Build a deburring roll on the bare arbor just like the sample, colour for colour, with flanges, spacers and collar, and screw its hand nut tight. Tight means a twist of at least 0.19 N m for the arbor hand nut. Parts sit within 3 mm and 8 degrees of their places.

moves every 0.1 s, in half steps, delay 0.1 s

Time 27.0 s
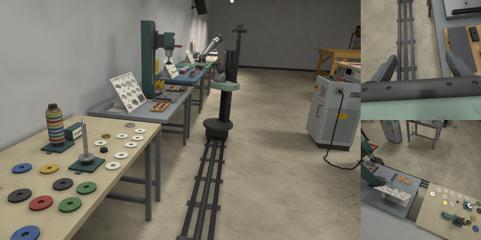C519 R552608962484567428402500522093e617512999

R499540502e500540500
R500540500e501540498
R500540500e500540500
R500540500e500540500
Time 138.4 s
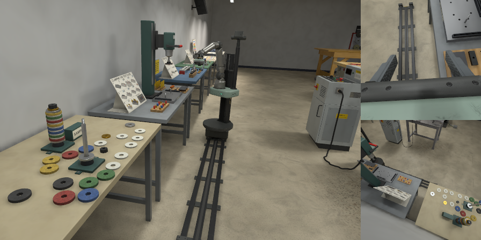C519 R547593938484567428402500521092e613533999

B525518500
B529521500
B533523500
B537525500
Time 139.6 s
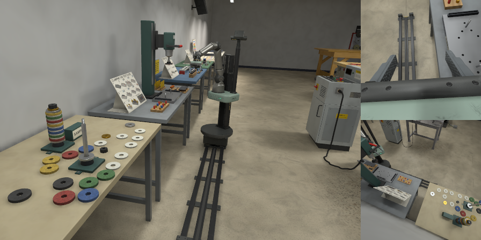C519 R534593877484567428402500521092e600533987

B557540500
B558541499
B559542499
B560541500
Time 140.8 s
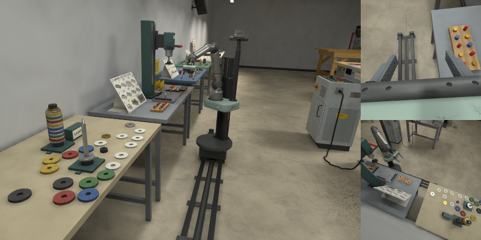C519 R514593785484567428402500522092e581533894

B549536500
B547533500
B544531500
B541529500
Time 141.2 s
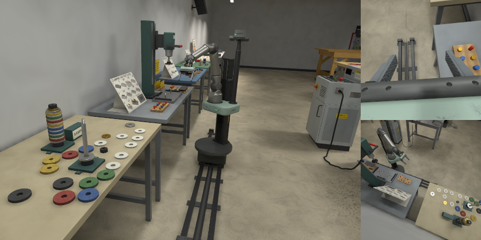C519 R508593758484567428402500522092e575533867

B538527500
B535525499
B532522499
B528520500
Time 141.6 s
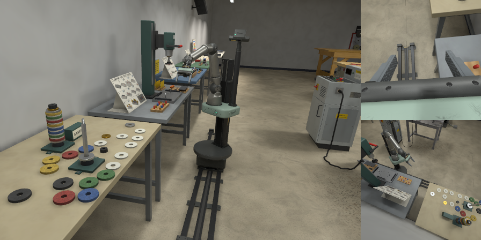C519 R504593737484567428402499522092e571533846

B524517500
B520514500
B516511500
B512508500
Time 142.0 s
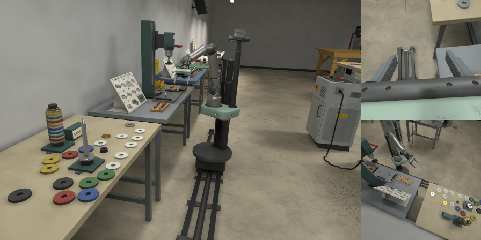C519 R501593724484567428402500522092e568533833

B508506500
hold
B502502500
B504503500
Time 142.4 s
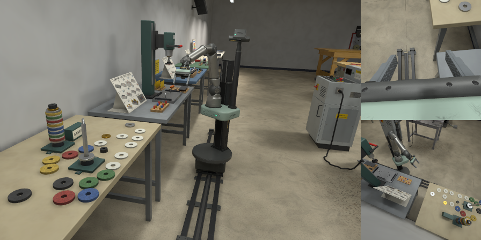C519 R500593719484567428402500522092e567533829

B509506500
B514510500
B518513500
B522515500
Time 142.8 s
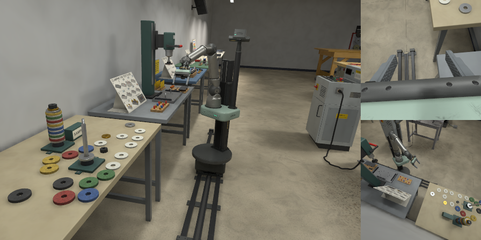C519 R499593715484567428402500522092e566533824

B525517500
B528521500
B533523500
B537525500
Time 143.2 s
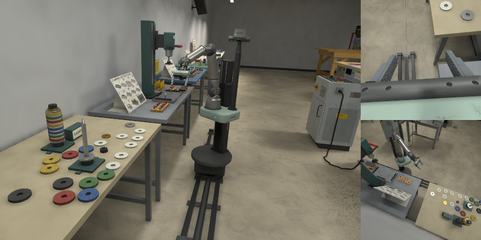C519 R497593702484567428402500522092e563533811

B539528500
B542530500
B545532500
B547534500
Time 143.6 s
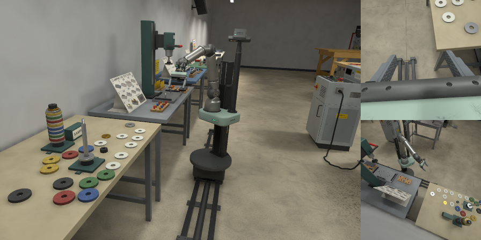C519 R492593681484567428402500522092e559533790

B550535500
B552536499
B554539499
B556540500
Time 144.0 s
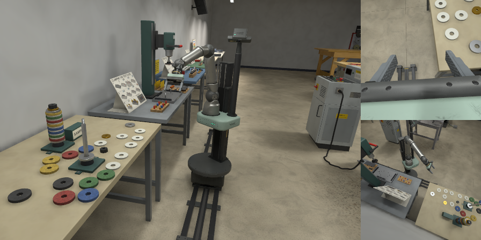C519 R486593655484567428402500522092e553533764

B557540500
B557541500
B558541500
B559542500
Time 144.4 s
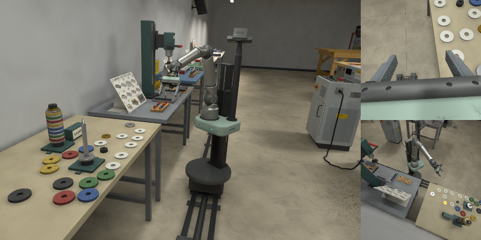C519 R480593624483567428402500522092e547533733

B559542500
B559542500
B558542500
B558541500
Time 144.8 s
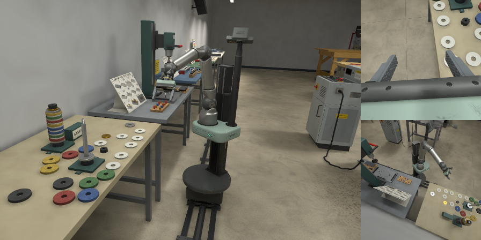C519 R473593592483567428402500522092e540533701

B557540500
B555539499
B553538499
B552537500
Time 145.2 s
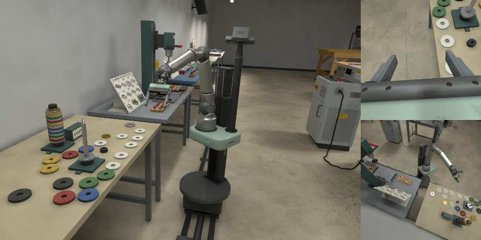C519 R466593562483567428402500522092e534533671

B550535500
B547534500
B544532500
B542529500
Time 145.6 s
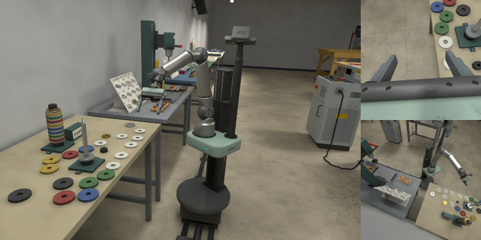C519 R461593535483567428402500522092e528533644

B539527500
B535525500
B531523500
B526519500
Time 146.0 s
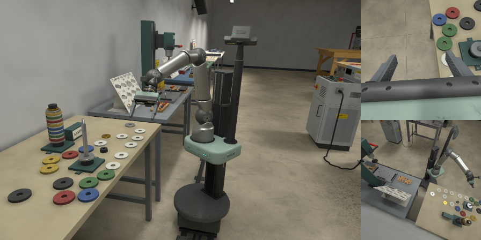C519 R456593514483567428402500522092e523533623

hold
hold
hold
hold
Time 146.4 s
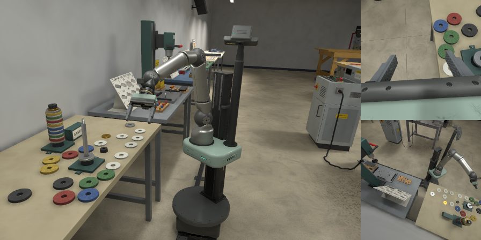C519 R454593506483567428402499522092e522533615

hold
hold
hold
R497500501500500500496
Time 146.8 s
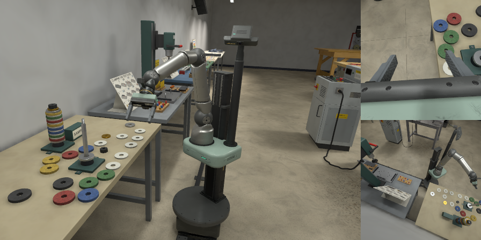C519 R455593506483567428402500522092e522533615

R485506505
R470514510
R453524516500502500500
R438530521
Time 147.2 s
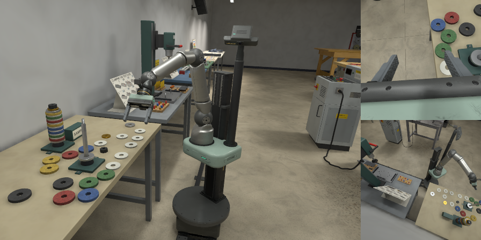C519 R450596508483567428403500522088e520533615

R424538524500504500500
R412542528500506500500
R409544529500506500500
R409544529500508500500
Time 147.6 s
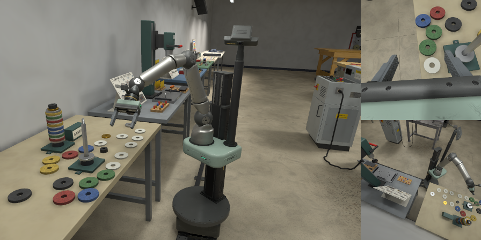C519 R432604513481567428403500526088e508536614

R409544531500508500500
R409546531500508500500
R410546532500508500500
R411544530502508501500e437536503
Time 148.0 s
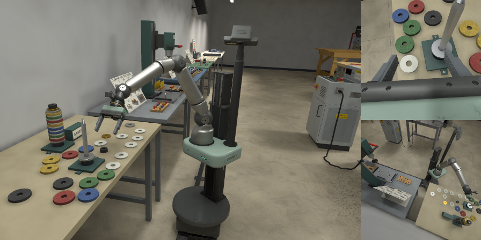C519 R412614520477567430405500531088e494542613

R409544529502508501500
R409546529500508500500
R412546528500508500500
R411546530500508500500
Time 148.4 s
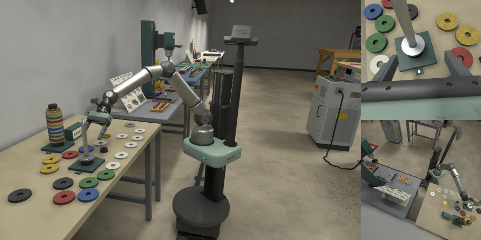C519 R391625526473568432407500537088e480551613

R414548529500506500500
R414548529500506500500
R427540523500506500500
R446530518
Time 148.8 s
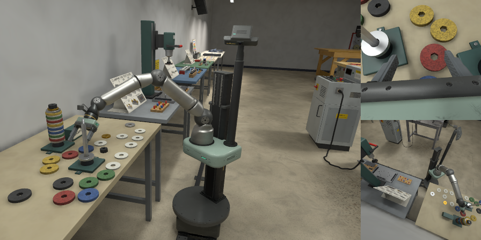C519 R372635533471569433409500541088e467564612

R472516511
R490504505
hold
hold
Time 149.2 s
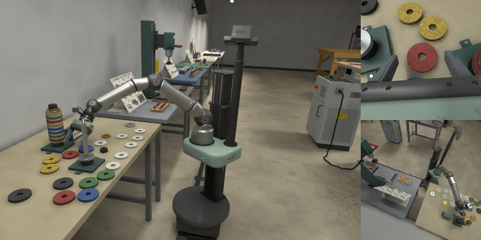C519 R367638534470568434409500542088e462570611

hold
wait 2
R502498501
hold
hold
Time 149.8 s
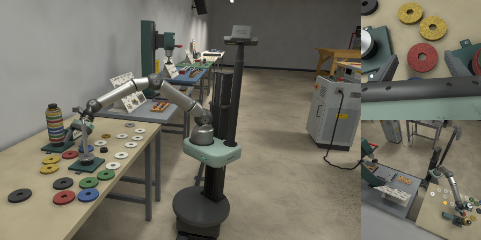C519 R367638535470568434409500542088e462570611

hold
R491514486
R485530473
R487544473
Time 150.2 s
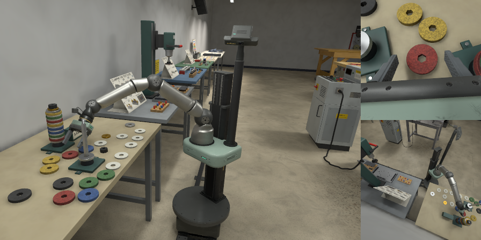C519 R366640532470568434409500542088e461571610

R491544486
R496536494
R499522497
R500510500
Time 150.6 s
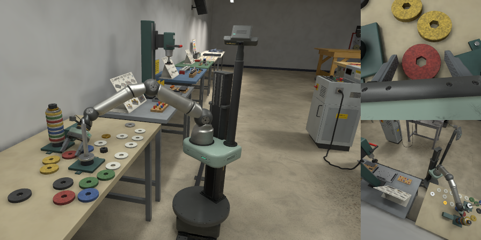C519 R364648529470568434409500542088e458577607

hold
hold
hold
R500500500500500500460
R500500500500500500460
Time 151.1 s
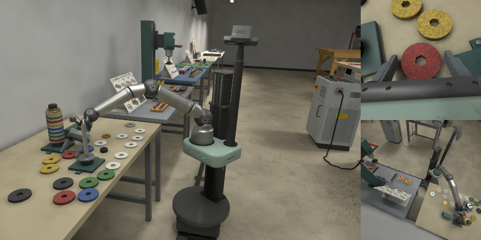C519 R364649529470568434409500542088e457578607

R500500500500500500460
R500500500500500500490
R500498500500500500490
R502486501500500500490
R506470500
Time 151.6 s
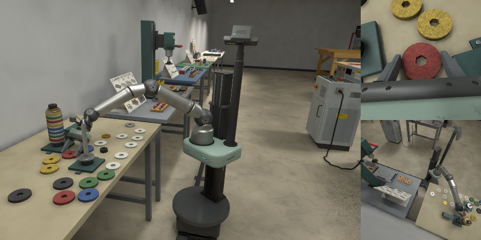C519 R364649529470568434409500542075e457578607

R512450502500502500500
R518434503
R528416505500504500500
R533406504500506500500
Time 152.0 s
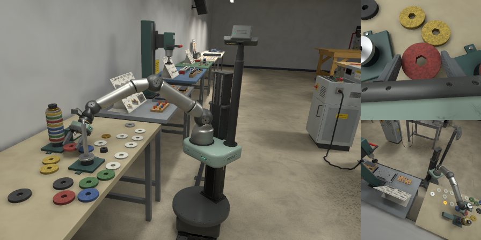C519 R367636530469568434410500543075e462571608

R537400499500506500500e552440505
R538402496500506500500e555444502
R541402494500508500500e558450495
R543404489501508498500e557454492
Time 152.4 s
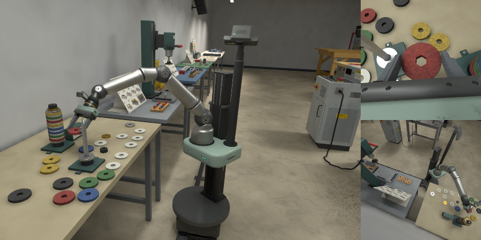C519 R376614530465568435412500548075e473558608

R543406482500508500500
R542408474500508500500
R546416460500508500500
R544430446502506501500
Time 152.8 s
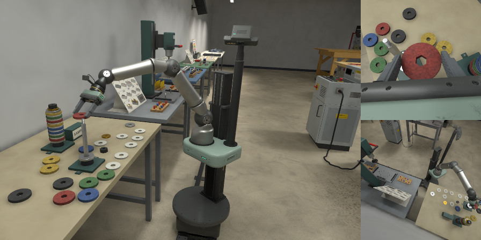C519 R385593525461568438415500553075e486548606

R538458435502504501500
R526486433500504500500
R514508447
R507518466
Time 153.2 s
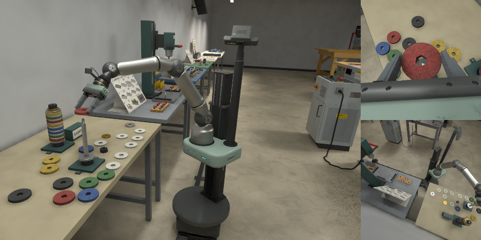C519 R393586511459568440417500556075e492547599

R501514486
hold
R500500500
hold
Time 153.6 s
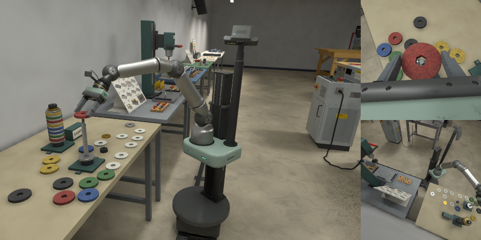C519 R393588508459568440417500556075e491548596

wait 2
R497506497500502500500
R496514494
R498518495500502500500
R498518499
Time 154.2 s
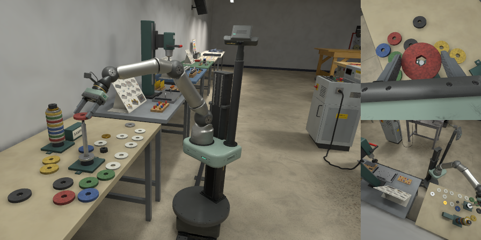C519 R393590508458568440418500557075e491548596

R500526500
R500538500
R500552500
R500568500
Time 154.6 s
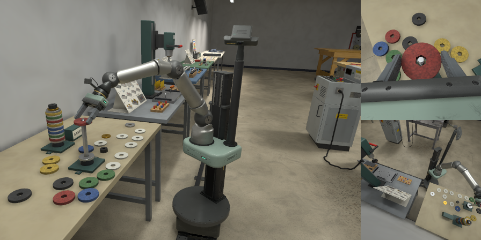C519 R393597507458568440418500557075e491549596

R500584500
R500596500
R500602500
R500600500e463524507
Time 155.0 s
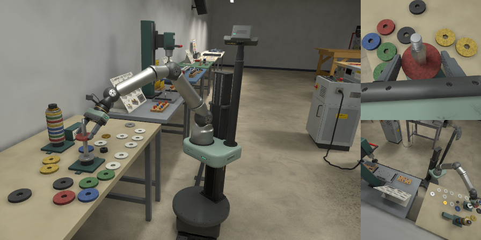C519 R393617508458568440418500557075e487551595

R500584500
R500566500
R500544500
R500526500
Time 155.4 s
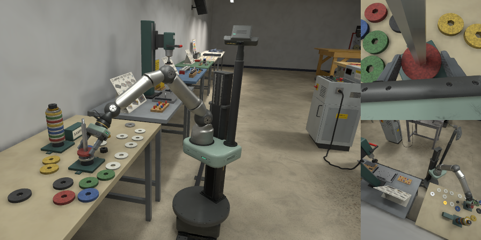C519 R393634508458568440418500557075e480556596

R500510500
R500502500
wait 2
R500500500500500500514
hold
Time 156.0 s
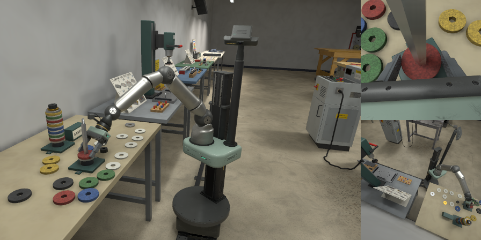C519 R393637508458568440418500557075e479557596

hold
hold
R503494508
R508484518
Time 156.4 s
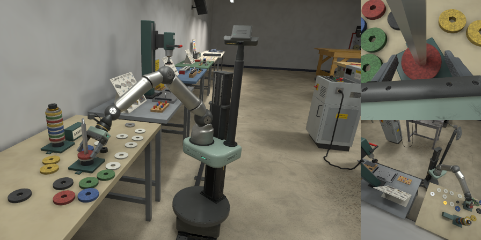C519 R393637507458568440418500557089e479557596

R512474535
R515466551500498500500
R513458572500496500500
R511460588500494500500
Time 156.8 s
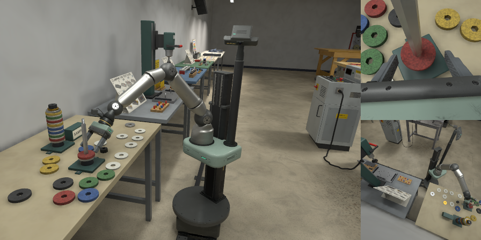C519 R395631515458568440418500557089e482552603

R507466597501492498500
R506472601501492498500
R507480604500492500500
R509486604500492500500e523486573
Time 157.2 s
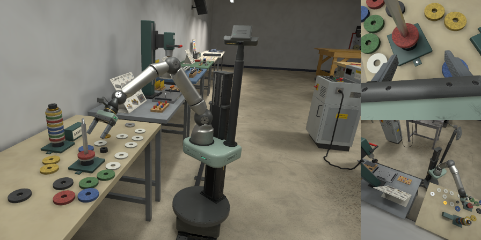C519 R397623536461568438415500553089e487545619

R513494604499492497500
R517502605501492498500
R520508602500492500500
R525516602500490500500
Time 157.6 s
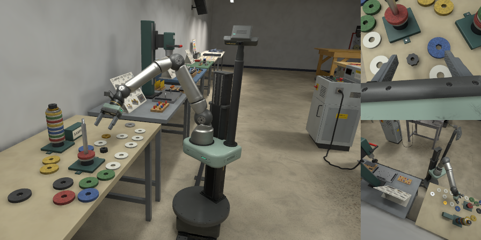C519 R400622560465568436412500548089e493542634

R530524600500492500500
R536530595500492500500
R542536591501492498500
R546542586501494498500e520502542
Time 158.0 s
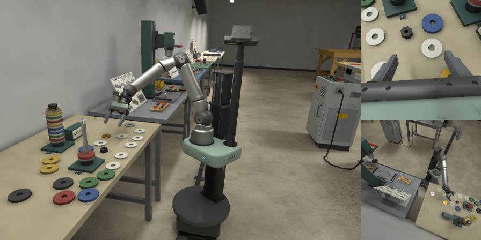C519 R406626582469568434409499542089e500541643

R543546572500494500500e515504540
R537544555e507506531
R524532531
R510514513
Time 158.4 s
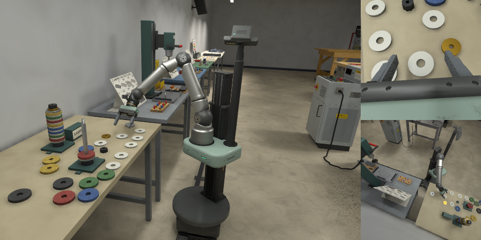C519 R416636598471568432408499539089e503541652

hold
hold
hold
hold
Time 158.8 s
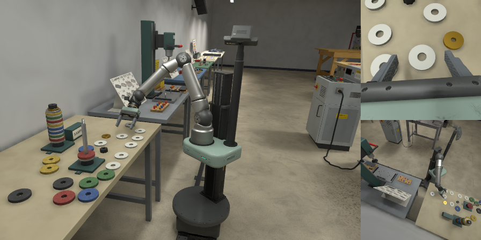C519 R417638599472568433408500539089e503542653

hold
R497502501
hold
R500500500
hold
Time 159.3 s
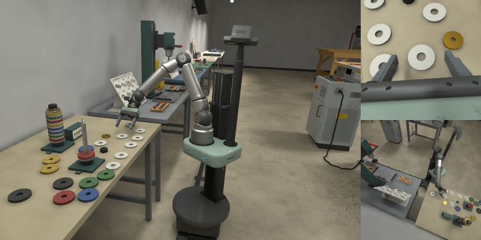C519 R417638600472568433408500539089e503542653

hold
R493514484
R486530469500498500500
R487540473
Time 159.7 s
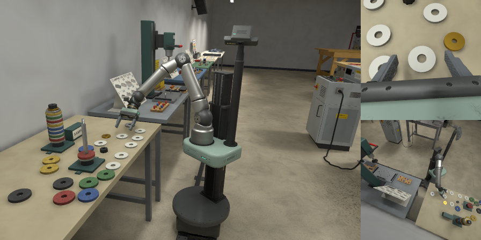C519 R416640597472568433408500538089e502542653

R493542484
R497536492
R499524497
R502512501
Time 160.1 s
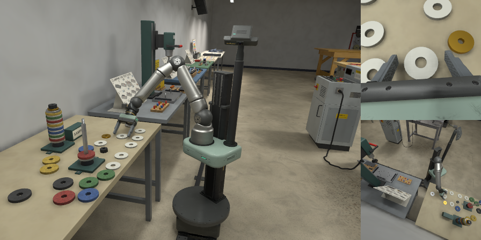C519 R414648594472568432407500538089e494547656

hold
hold
R500500500500500500460
R500500500500500500460
R500500500500500500460
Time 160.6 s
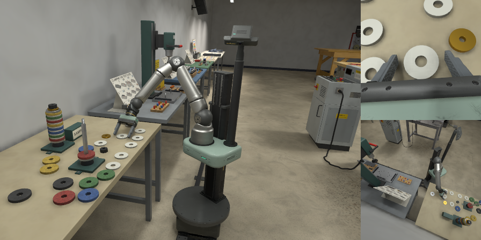C519 R414649594472568432407500538080e493548657

R500500500500500500490
R500496500500500500490
R498486499500500500490
R498472495
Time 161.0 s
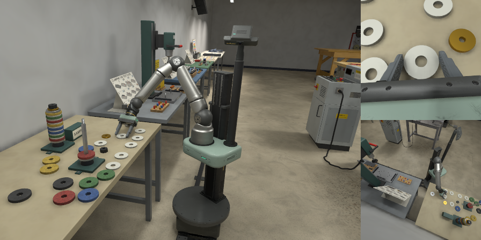C519 R414649594472568432407500538067e493548657

R497454486
R494440476
R490428460500498500500
R485422445498496499500e518482460
